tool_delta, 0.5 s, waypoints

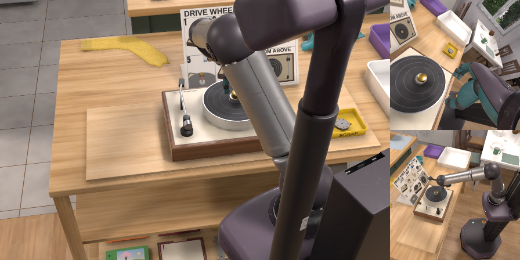R 131 877 1093, 0 100 0, 99 0 14, 63, tips 15 8 124, 24 86 125, 6 86 125, -10 40 66, -22 39 59. Base. Camera 1112, 0 69 72, 100 0 0

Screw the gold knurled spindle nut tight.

R432493482500500429499t500500500i500500500r500500500l500500500 B500500500
